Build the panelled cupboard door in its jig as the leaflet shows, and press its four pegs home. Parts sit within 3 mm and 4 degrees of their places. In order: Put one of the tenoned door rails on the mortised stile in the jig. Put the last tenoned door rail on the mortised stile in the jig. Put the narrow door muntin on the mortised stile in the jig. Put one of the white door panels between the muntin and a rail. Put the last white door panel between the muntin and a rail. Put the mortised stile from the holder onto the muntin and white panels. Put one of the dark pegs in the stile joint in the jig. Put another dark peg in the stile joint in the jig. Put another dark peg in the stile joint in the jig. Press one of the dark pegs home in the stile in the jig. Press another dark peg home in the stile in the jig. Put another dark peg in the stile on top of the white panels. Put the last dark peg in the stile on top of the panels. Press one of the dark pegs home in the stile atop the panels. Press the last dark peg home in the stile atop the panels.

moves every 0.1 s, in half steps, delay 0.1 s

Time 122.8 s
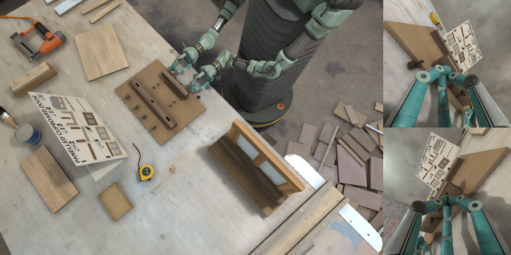C570 R463774433423509436507600506007t500490646i511506646m490506646e550745523 L486774404424509436493400494001t500503645i512505646m507494641e585739406

Lt500491496i482500492m500509498
Lt500493496i484500493m500508498
Lt500486491i476505486m509513491
Lt500476482i463513471m521521477
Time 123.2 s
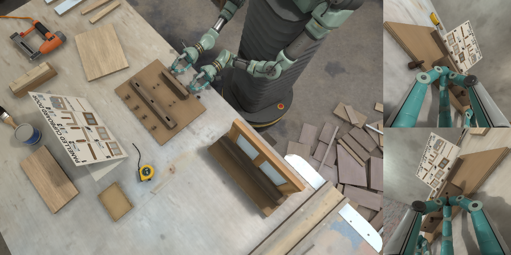C570 R463774433423509436507600506007t500490646i511506646m490506646e550746523 L487774404424509436493400494000t500504646i511502647m504494643e585739406

R500494506t501522486i472484478m526484479 L499496504t500477483i465515472m522518478
R489490520t501519488i475486481m523486482 L493496517t500489491i477508483m510512489
R478488537t501518490i477487484m522487484 L484494531t500505500i491496496m491503502
R466484552t501517490i478487485m521488485 L473490546500498500500t500523506i514480506m471494510
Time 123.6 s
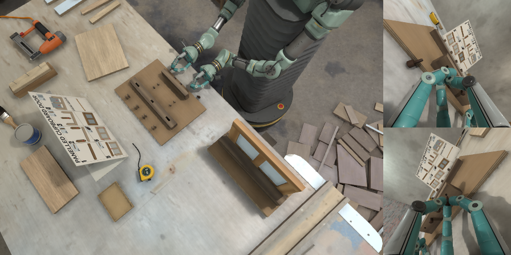C570 R462773435423509436507600506007t500490646i511506646m490506646e550745524 L486774406424509436493400494008t500496640i504514640m515493636e584739407

R465484558t501516491i479488486m520488486 L467490550t500521506i515479506m470493510
R466486552t501516491m519488487 L466492540t500520505m472492510
R474488540t501515492i480489487 L474498523t500510502i504488502m484499504
R487492521t501515492m518489488 L486498506
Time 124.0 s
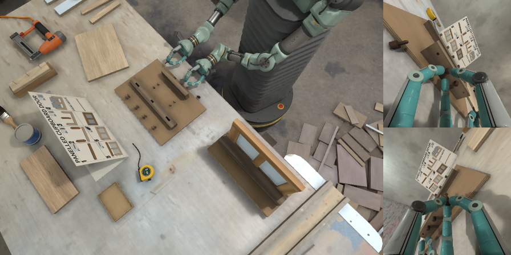C570 R456771445424509436507600506007t500490646i511506646m490506646e546744531 L480773414424509435493400494021t500518646i519494646m487487646e579737416

L496498501i500496500
Rt501515492i481489488 Lm499500500
R503496499t501515492
Rt501515492
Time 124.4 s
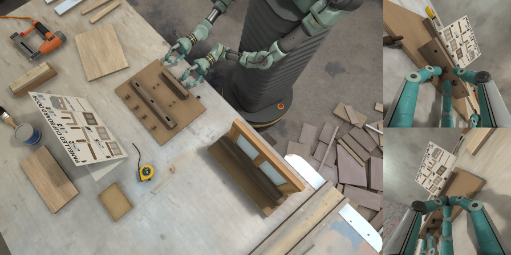C570 R454771446424509436507600506007t500489646i511506646m490506646e544743534 L478773414424509435493400494026t500521647i519489647m482490647e576736418

Rt501515492m517490488 L499498497
L492500491499500502500
L486500485
L484500484
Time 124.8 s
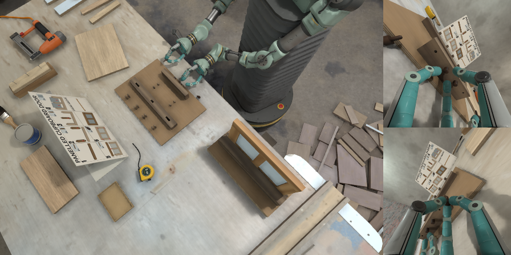C570 R454771447423509436507600506007t500489646i511506646m490506646e544743534 L477774413424509435493400494027t500521647i519489647m482489647e576736419

L486500485
L488500486
L490500486
hold
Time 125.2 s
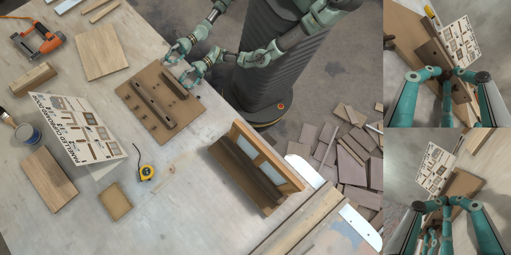C570 R454771446423509436507600506007t500489646i511506646m490506646e544743534 L474774411424508435494400495027t500521647i519489647m482489647e573734419

hold
hold
Lt500495500i496502500m504503500
hold
Lt500495500i496502500m505503500
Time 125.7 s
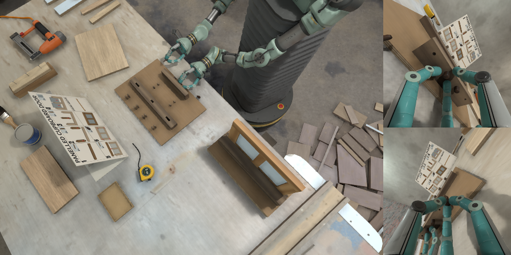C570 R454771446423509436507600506007t500489646i511506646m490506646e544743534 L473774410424508435494400495025t500520647i518489647m482490647e572734419

Lt500495500i496503500m505503500
Lt500495500i496503500m505503500
Lt500495500i496503500m505503500
Lt500495500i495503500m505503500
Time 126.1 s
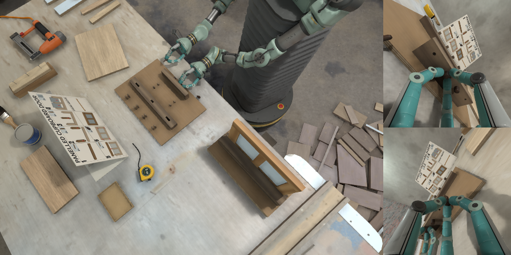C570 R454771446424509436507600506007t500489646i511506646m490506646e544743534 L473774410424508435494400494012t500513647i513493647m488493647e572734419

Lt500495497i494503496m506503496
Lt500490494i487507492m513507491
Lt500485490i481511486m520511485
Li482510488m519511487
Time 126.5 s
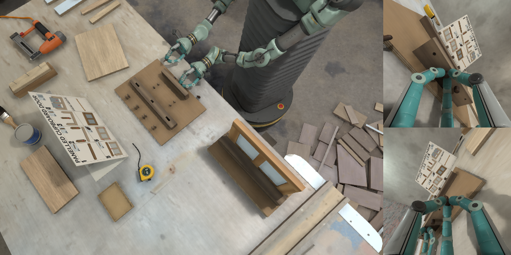C570 R454771446423509436507600506007t500489646i511506646m490506646e544743534 L474774410424508435494400495009t500511647i512493647m489494647e572734419

Lt500486492
hold
hold
hold
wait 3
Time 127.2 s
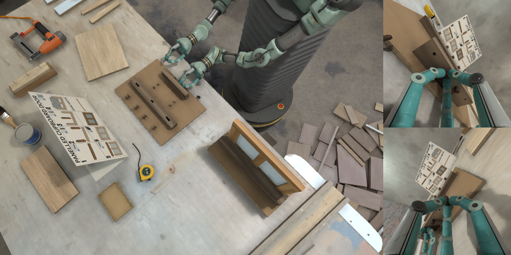C570 R454771446424509436507600506007t500489646i511506646m490506646e544743534 L473774410424508435494400495007t500511646i511494646m490494646e572734419

L506498500
hold
L508498501
L510498501
L513498506
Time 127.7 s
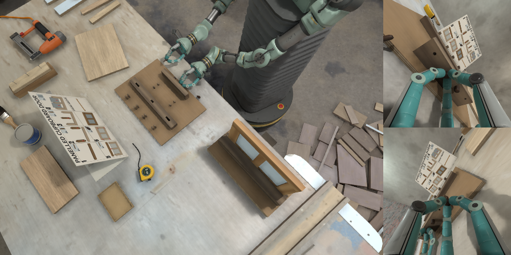C570 R454771446423509436507600506007t500489646i511506646m490506646e544743534 L474774410424508436494400495007t500511646i511494646m490494646e572734419

L514498509
L519498512
L523498514
L524496516
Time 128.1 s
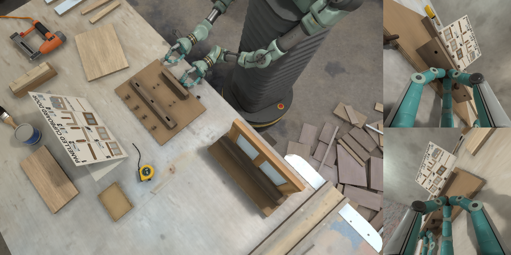C570 R454771446424509436507600506007t500489646i511506646m490506646e544743534 L476775412424508435494400494007t500511646i511494646m490495646e574735419

L520490515
L522476509500504500500
L523462501498506499500
Re484492503 L518466495
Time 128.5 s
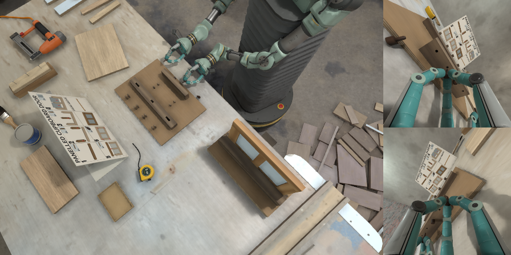C570 R454771447424509436507600506007t500489646i511506646m490506646e544743534 L480773414423509436493400494007t500511646i511494646m490494646e578737418

Re471486512
Re461478517
Re457476518
Re455474515 L502496501
